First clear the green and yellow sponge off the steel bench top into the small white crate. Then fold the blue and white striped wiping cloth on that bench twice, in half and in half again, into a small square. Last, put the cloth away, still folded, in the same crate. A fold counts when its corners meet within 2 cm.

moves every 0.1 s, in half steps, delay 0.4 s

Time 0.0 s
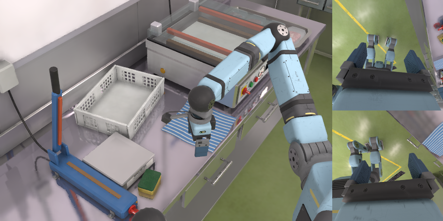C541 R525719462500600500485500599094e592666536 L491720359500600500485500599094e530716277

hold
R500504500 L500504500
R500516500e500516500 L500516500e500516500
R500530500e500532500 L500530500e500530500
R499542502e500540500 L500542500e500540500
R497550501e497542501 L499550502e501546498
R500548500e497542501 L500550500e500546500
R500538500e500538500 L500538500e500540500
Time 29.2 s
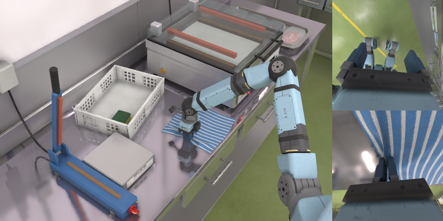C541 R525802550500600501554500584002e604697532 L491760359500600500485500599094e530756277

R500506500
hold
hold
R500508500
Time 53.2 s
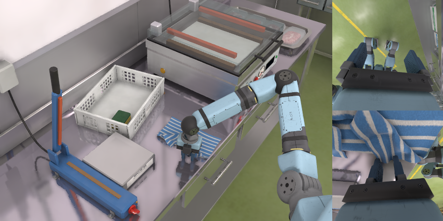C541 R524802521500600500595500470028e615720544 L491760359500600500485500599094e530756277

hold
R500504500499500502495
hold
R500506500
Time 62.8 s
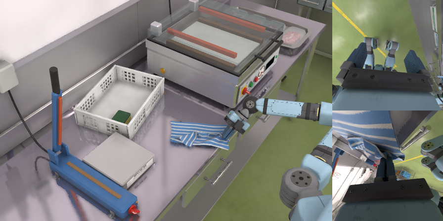C541 R564797545439571463579557478003e682748522 L491761359500600500485500599094e530756277

R500500500500498500514
R500500500500498500512
R500500500500500500500
hold
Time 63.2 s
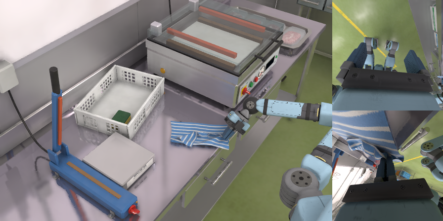C541 R564797545439571463579556478003e683748522 L491761359500600500485500599094e530756277

R500500500500500500497
R500500500500500500493
R500500500500500500516
hold
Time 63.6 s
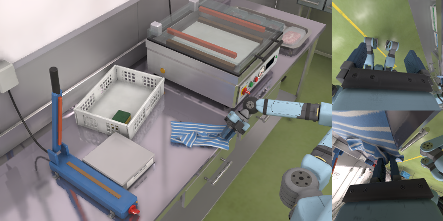C541 R564797545440571463580556478015e682749522 L491761359500600500485500599094e530756277

hold
hold
hold
hold
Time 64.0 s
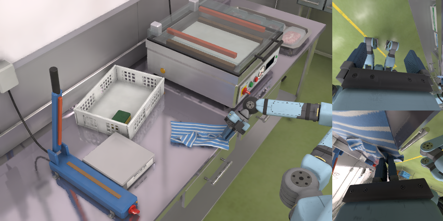C541 R564797545440571463580556478008e682748522 L491761359500600500485500599094e530756277

hold
hold
R505494503501500498500
R512488507e506498494
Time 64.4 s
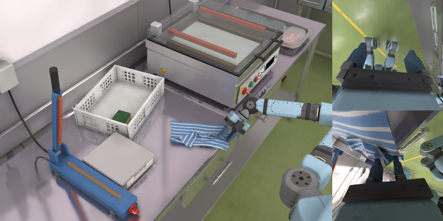C541 R564797545440571463580556478028e683748522 L491761359500600500485500599094e530756277

R518482509502500497500
R522478511503500495504
R518476509504500493500
R513474505506500490500
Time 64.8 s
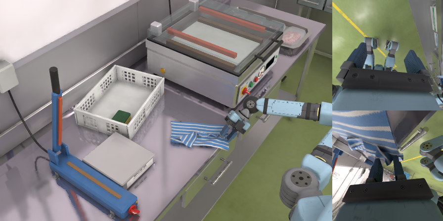C541 R565796545440571463580556479028e683748522 L491761359500600500485500599094e530756277

R510472503507500488500
R506470501507500488500
R506470501508500486500e495474497
R507468500508500486500
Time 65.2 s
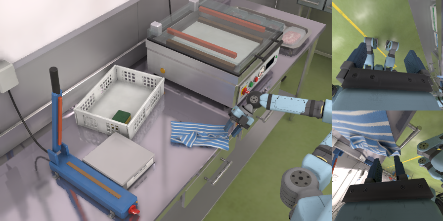C541 R570791547445576466583552480032e684743519 L491761359500600500485500599094e530756277

R505466499508500486504e497480498
R504466498507500488500
R504474498506500490500e496484500
R501480498504500493500
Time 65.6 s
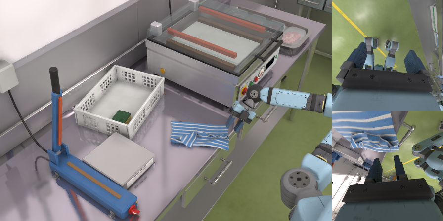C541 R571785548452582470588545483032e683737519 L491761359500600500485500599094e530757277

R500490500502500497500
R500498500
R500500500
R500500500500500500503
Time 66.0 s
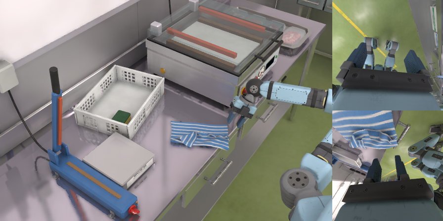C541 R572778547459588475591538485036e682732518 L491761359500600500485500599094e530757277

hold
R496500502503494499500
R490500506508486498500
R485502510511478497500
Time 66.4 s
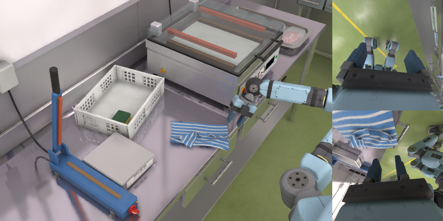C541 R572777547460588475592537485036e682731518 L491761359500600500485500599094e530757277

R480502509514472497500
R479500511515470495500
R478500510515470495505
R478502510516470496500
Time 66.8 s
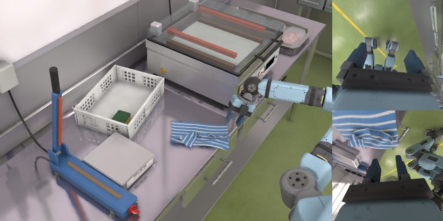C541 R570777548463590476593537494039e681731520 L491761359500600500485500599094e530757277

R478502510516470496504
R478502510516470496500
R479502508516470496500
R477500507515470495500
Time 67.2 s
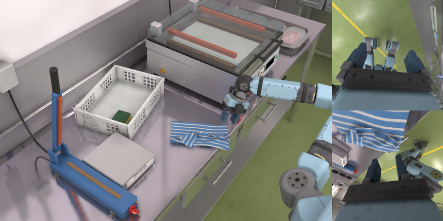C541 R566777550471593479592533519044e674731525 L491761359500600500485500599094e530757277

R477500507514470497503e472506520
R478502506514468497500
R478502506512468496505
R476504505508468495500
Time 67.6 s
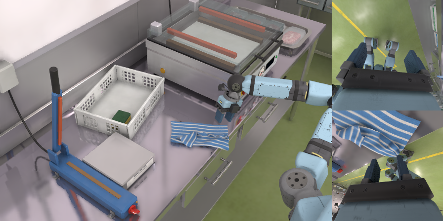C541 R561778552479597485586526545043e667730530 L491761359500600500485500599094e530757277

R475508504508468495500
R476510505508468495500
R477510503508468495504
R476512502508466495500
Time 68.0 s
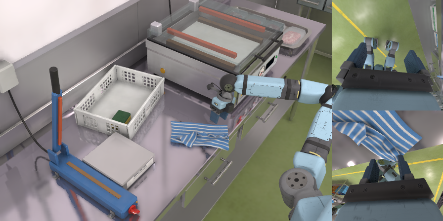C541 R556778554485598490573518566048e661731534 L491760359500600500485500599094e530757277

R475514504508466495500
R475516504508468495500
R476518502508468495504
R474520501508468495500
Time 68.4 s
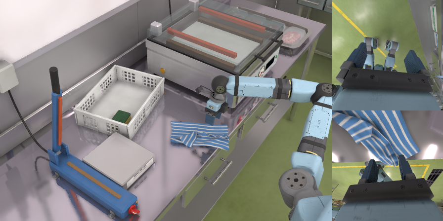C541 R550780554491599492554512584052e654731538 L491761359500600500485500599094e530757277

R474518501508468495500
R481516500506474494500
R487512499505482496500e483510509
R493506500503490499500
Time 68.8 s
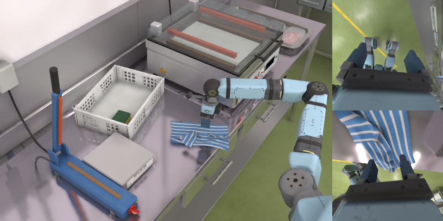C541 R545784555496600496531505595056e646732541 L491761359500600500485500599094e530757277

hold
hold
hold
R504504498500500500503
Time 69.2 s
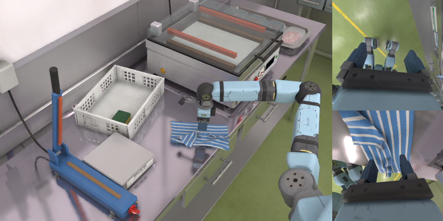C541 R541787555500600500513500599056e640735544 L491760359500600500485500599094e530756277

R506510494500500500492
R509518493
R509524493500502500487
R509526493
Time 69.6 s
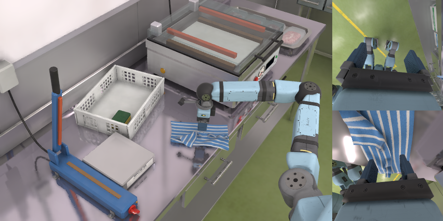C541 R541787555500600500513500599056e640735544 L491761359500600500485500599094e530756277

R508524495500500500484
R505524496
R504526498
R500526500
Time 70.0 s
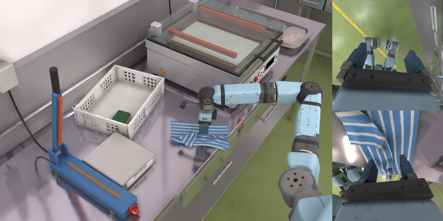C541 R543792553500600500514500599056e641734543 L491761359500600500485500599094e530756277

R500526500
R500520500
R500514500
R500508500
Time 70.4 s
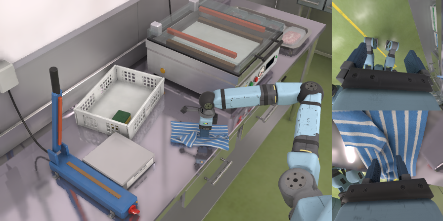C541 R544798553500600500513500599040e642734543 L491761359500600500485500599094e530756277

hold
hold
hold
R500500500498500499493
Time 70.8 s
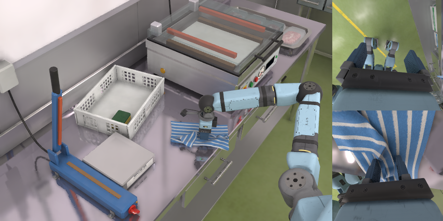C541 R544802553500600500513500599040e641734544 L491761359500600500485500599094e530756277

hold
hold
R500500500502500501504
hold
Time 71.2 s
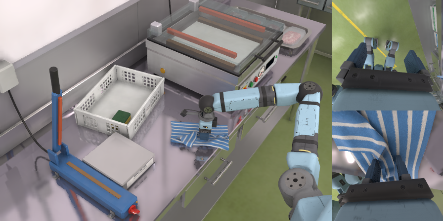C541 R544802553500600500513500599040e641734544 L491761359500600500485500599094e530756277

hold
R500500500500500500493
hold
hold
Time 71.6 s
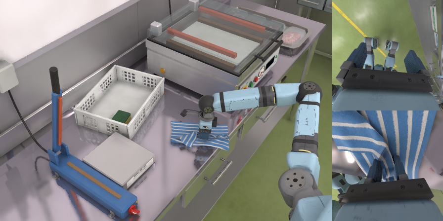C541 R544802553500600500513500599033e641734544 L491761359500600500485500599094e530756277

hold
R500500500498500499494
hold
R498500499500500500497
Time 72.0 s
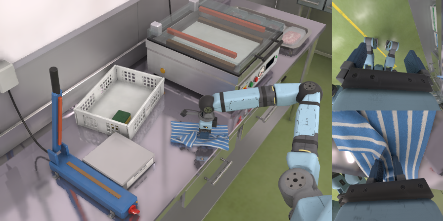C541 R544802553500600500513500599026e641734544 L491761359500600500485500599094e530756277

R500500500502500501490
R500500500
R500500500500500500509
R500500500498500499503
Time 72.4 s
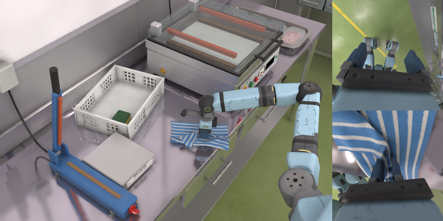C541 R544802553501600499513500599017e641734544 L491761359500600500485500599094e530756277

hold
hold
hold
R500500500502500501495
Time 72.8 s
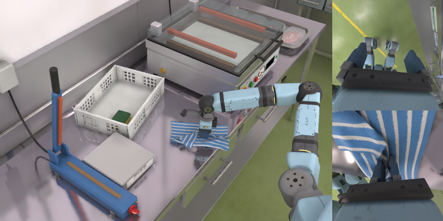C541 R544802553500600500513500599015e641734544 L491761359500600500485500599094e530756277

hold
R500500500
hold
R500500500498500499495
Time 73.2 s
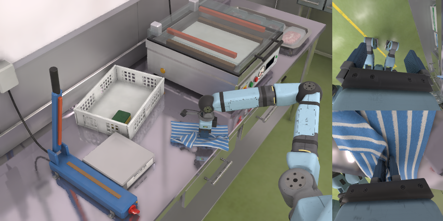C541 R544802553500600500513500599007e641734544 L491761359500600500485500599094e530756277

hold
hold
hold
hold
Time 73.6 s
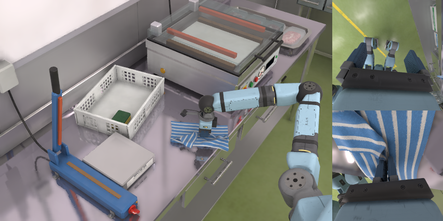C541 R544802553500600500513500599003e641734544 L491761359500600500485500599094e530756277

hold
hold
R498494499499500502500
R498488499497500501500
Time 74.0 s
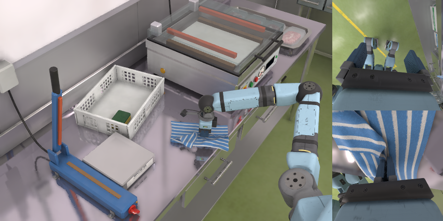C541 R544802553501600499513500599003e641734544 L491761359500600500485500599094e530756277

R497482498495500501500
R495476497493500500500
R496474495491500499500e502510501
R496476495490500501500
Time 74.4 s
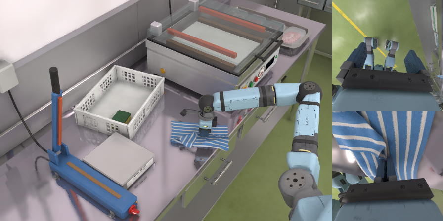C541 R543801553500600499513501599003e641734544 L491761359500600500485500599094e530756277

R494476494490500501500
R495474492489500503500
R493474491487500502500
R493474489487500502500
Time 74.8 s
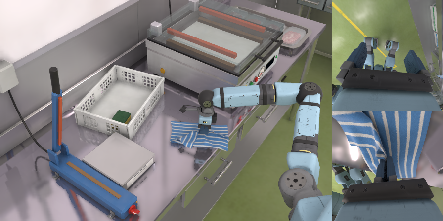C541 R542796552500600493513507599003e641735544 L491761359500600500485500599094e530757277

R491476488487500502500
R491476488486500501500
R493478489485500502500
R493482489485500502500
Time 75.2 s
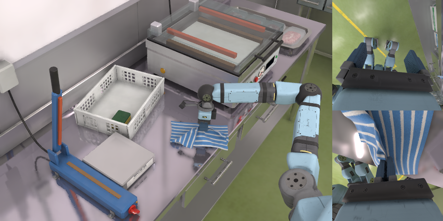C541 R541789550498599483513517598003e641737544 L491761359500600500485500599094e530757278

R493482489482500503500
R491482488480500502500
R491484488480500502500
R492484490480500502500
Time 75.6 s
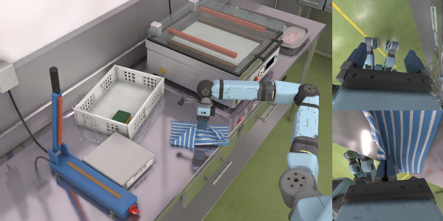C541 R539785547497596474513527596003e640738545 L491761359500600500485500599094e530757278

R495488492485500502500
R497492493489500503500
R498496496493500500500
hold
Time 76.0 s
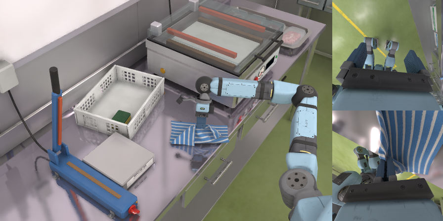C541 R537781545495591460512541591003e638740545 L491761359500600500485500599094e530757278

hold
hold
hold
hold
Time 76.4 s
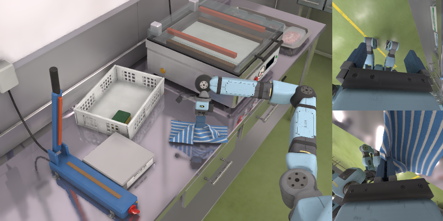C541 R537779544494588453512547587003e638741546 L491761359500600500485500599094e530757277

hold
R500498500503500499500
R500494500507500500500
R498490499512500500500
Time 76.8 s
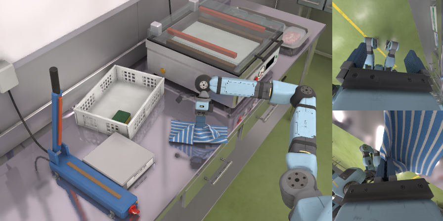C541 R537779544494588453512547587003e637741546 L491761359500600500485500599094e530757278

R498488499514500499500
R499488502515500498500
R497486501515500498500
R498486499515500498500
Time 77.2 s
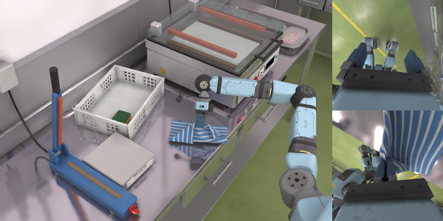C541 R537778544495590456512544589003e638740546 L491761359500600500485500599094e530757278

R497486501514500499500
R499490502513500498500
R500492500508500498500
Re499506502
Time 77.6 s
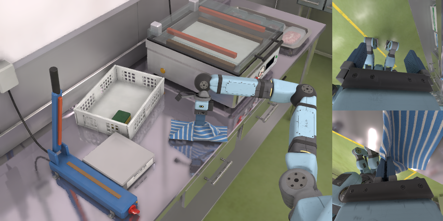C541 R536775544496595468513533594003e637739546 L491761359500600500485500599094e530757278

hold
hold
hold
hold
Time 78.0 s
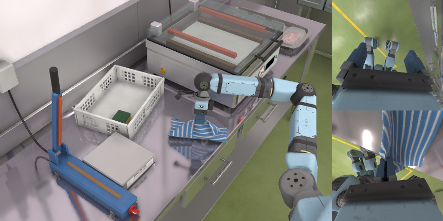C541 R536773544497597475513525596003e637737545 L491761359500600500485500599094e530757278

R501500505
R503502511497500501500
R501504517496502500500
R501504522493502500500
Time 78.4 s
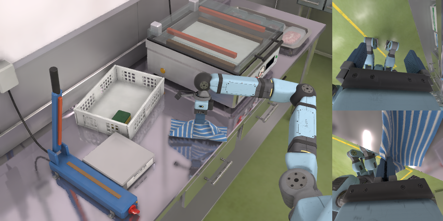C541 R536773544497597475513525596003e637738546 L491761359500600500485500599094e530757277

R503504523493500500500
R503506523495500501500
R503506523495502501500
R504508521493502500500
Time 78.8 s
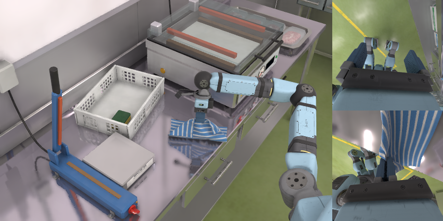C541 R536774547497596473514527595003e637738546 L491761359500600500485500599094e530757277

R503508518
R502508520496500500500
R502510520496500500500
R503514518497500501500
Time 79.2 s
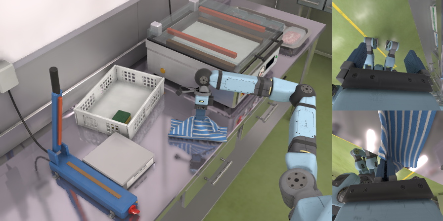C541 R537775552496595468514533593003e637739546 L491761359500600500485500599094e530757277

R503516518497500501500
R501516517497500501500
R501516517497500501500
R502516515497500501500
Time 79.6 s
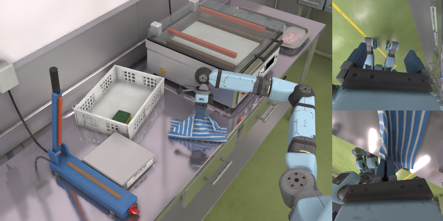C541 R538777556496593464514536592003e636740546 L491761359500600500485500599094e530757277

R502514513497500501500
R501510510
R501506505
hold
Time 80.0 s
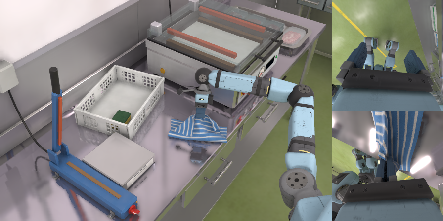C541 R538781560495592462514538591003e635740546 L491761359500600500485500599094e530757277

hold
hold
R499496495
R498490487
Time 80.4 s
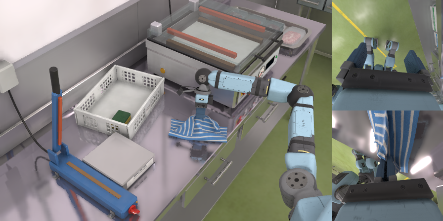C541 R538783562495592461514539591003e635741546 L491761359500600500485500599094e530757277

R499486483503500499500
R499484478
R496484475503500499500
R495486474504500500500
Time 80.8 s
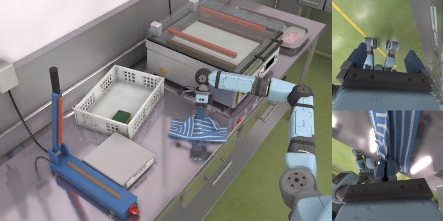C541 R538782561495592461514539591003e635740546 L491761359500600500485500599094e530757277

R498486473504500500500
R498488473503500499500
R498488473503500499500
R498488473503500499500
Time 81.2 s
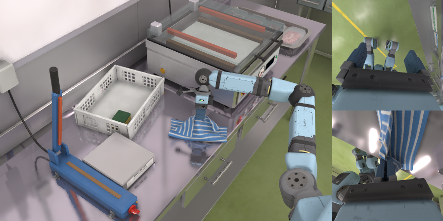C541 R538779556496593464514536592003e636740546 L491761359500600500485500599094e530757277

R499490471503500499500
R499492471503500499500e502504501
R499496471
R498500473
